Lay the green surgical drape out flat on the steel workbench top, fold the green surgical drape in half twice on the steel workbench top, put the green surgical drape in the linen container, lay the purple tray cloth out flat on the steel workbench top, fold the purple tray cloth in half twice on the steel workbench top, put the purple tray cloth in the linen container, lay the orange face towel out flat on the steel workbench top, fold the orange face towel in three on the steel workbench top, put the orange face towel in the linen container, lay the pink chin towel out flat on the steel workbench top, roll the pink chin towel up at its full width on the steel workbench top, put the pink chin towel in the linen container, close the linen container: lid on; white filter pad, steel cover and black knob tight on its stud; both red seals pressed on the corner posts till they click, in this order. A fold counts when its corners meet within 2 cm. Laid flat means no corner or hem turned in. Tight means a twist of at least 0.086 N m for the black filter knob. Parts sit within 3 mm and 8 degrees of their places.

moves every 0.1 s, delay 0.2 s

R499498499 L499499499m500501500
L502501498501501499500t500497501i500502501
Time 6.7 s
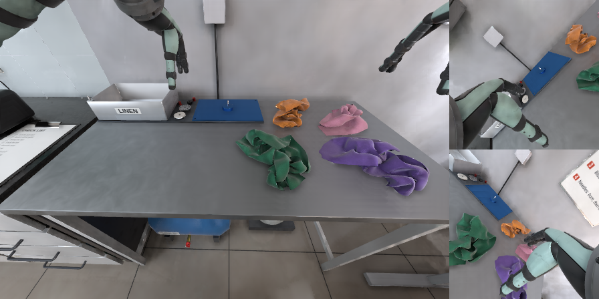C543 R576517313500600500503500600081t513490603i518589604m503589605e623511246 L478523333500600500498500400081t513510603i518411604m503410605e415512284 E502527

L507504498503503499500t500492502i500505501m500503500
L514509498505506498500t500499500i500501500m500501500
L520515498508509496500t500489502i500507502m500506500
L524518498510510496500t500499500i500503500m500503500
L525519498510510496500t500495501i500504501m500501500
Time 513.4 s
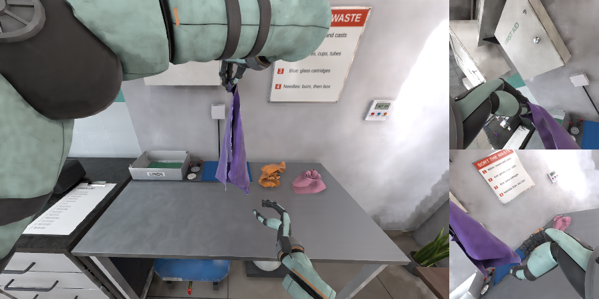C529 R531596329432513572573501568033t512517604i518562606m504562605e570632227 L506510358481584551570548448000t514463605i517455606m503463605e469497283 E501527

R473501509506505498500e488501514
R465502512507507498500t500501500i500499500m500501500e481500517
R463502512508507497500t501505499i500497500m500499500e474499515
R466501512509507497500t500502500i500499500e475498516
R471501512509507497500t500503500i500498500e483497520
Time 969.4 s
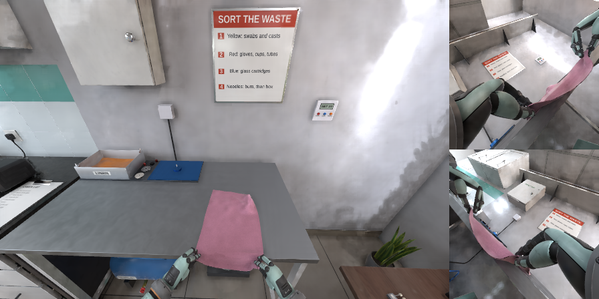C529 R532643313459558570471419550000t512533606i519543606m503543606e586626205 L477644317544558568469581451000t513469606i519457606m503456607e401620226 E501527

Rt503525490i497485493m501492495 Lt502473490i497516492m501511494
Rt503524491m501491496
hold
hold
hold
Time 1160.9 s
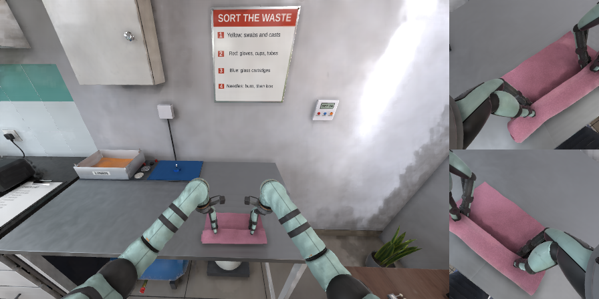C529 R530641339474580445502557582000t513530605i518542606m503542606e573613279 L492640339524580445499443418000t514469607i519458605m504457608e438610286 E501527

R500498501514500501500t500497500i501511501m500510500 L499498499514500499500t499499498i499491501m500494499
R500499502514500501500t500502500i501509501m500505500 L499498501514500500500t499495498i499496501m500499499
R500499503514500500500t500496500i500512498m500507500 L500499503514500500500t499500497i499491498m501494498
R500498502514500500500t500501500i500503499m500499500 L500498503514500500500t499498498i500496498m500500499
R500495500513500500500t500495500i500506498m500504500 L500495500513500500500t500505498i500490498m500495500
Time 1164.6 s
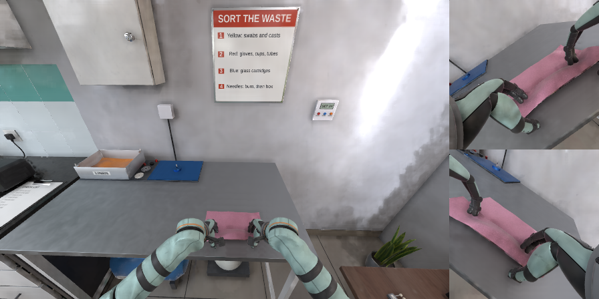C529 R530643334474596496501504600044t512511605i518568605m503568605e583625256 L492642332526597496500496400044t512489604i518432605m504432605e426622266 E501527

R499500488500500500500 L499500488500500500500
R500500486m500499501 L500500486
R500500484500500500500 L500500485500500500500m500501500
R499500483501500500500 L500500484501500500500
R499500483m500499500 L500500483
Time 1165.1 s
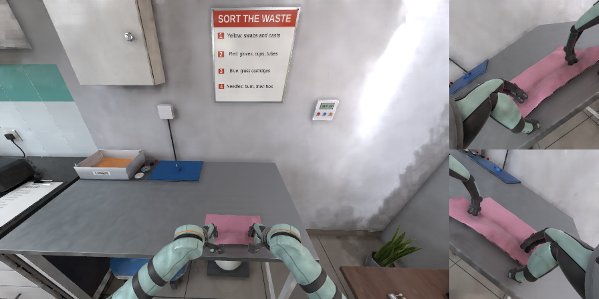C529 R530643329474596497501504600045t512511605i518568605m504569606e583626252 L492642327526597496500496400045t512489604i518432605m504431605e426624262 E501527

R499500483500500500500 L500500484
R499500484500500500500m500499500 L500500485501500500500m499501500e495502491
R500500486 L500500486
R500500487501500500500m499499500 L499500487
R499500489 L499500490500500500500
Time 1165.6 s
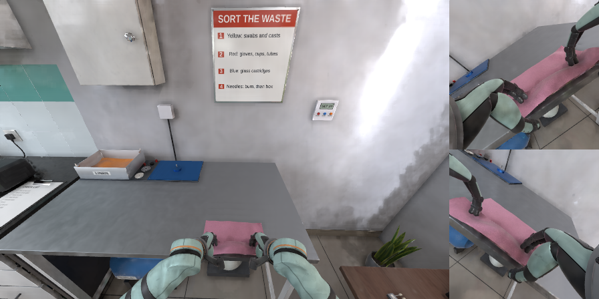C529 R529643320474597499502502600044t512511605i518568605m504568606e584628244 L492643319526597499500499400045t512489604i518432605m504432605e424626256 E501527

R499500492501500500500 L500500492502500500500m500501501
R500501495506500500500 L500501494506501500500
R500502496511499500500m500499500 L500502496511501500500
R501503496514499500500 L500503496514501499500
R500504497516499501500 L500504496515501499500m500501500
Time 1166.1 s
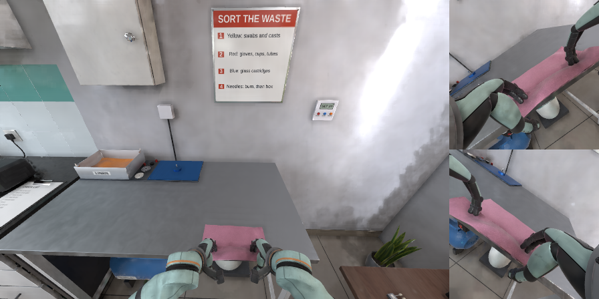C529 R529643316474596504502496600044t512511605i518568605m503568605e586629238 L492643315526597503499504400044t512489604i518432605m503432605e422627252 E501527

R500505497516499501500e514495481 L500505497516501499500
R501505497516499500500m500500499e512496481 L499506497516501499500
R500505497516499500500e507497480 L499505497516502499500
R500505498516499501500 L500505498515502499500
R500504499516499501500m500499500 L500505498515501499500e493498492
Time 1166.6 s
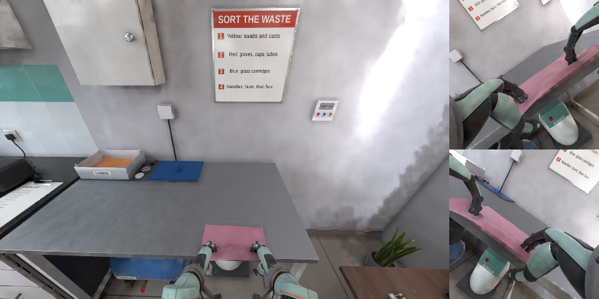C529 R530645316473591531500468595044t512511605i518568605m503568605e593627229 L492645314526591530498532405044t512489604i518432605m503432605e414626246 E501527

R500504499516499501500 L500505499516501499500
R500504499516499501500m500499501 L500505499516501499500
R500504499515499501500 L500505499515501498500
R500503499512499500500 L500504500512502499500
R499502499508499500500 L500503500508501500500
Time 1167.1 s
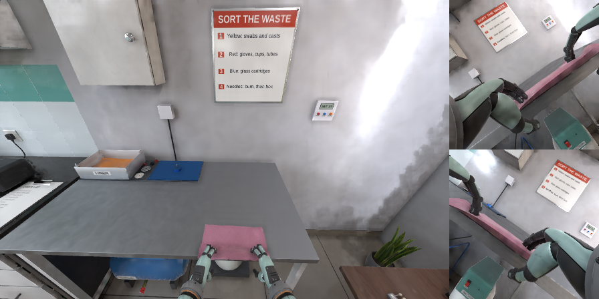C529 R530647316472578556499442581044t512511605i518568605m504568605e591627217 L492648315528578555496559419044t512489604i518432605m503432605e411625241 E501527

R499501500504499500500
R500501500
hold
Lm500501499
hold
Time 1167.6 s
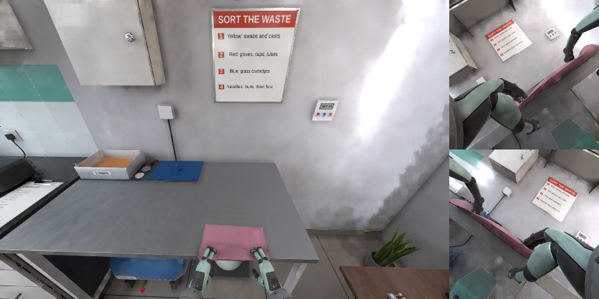C529 R530648316471570565498432573045t512511605i518568605m504569605e585628210 L492649315530570565496569427045t512489604i518432605m503432606e411625239 E501527

R501499502m499497500 L500500502500501499500
R501498503501500500500i500499500 L500499504m500502500
R501497505 L500497506501500500500
R500497507501500501500 L501496507
R500496508m500499500 L501495508501500500500
R500494507501500500500t500503500i500497500m501497500 L501494508502500500500t501497500i500503500m500502500
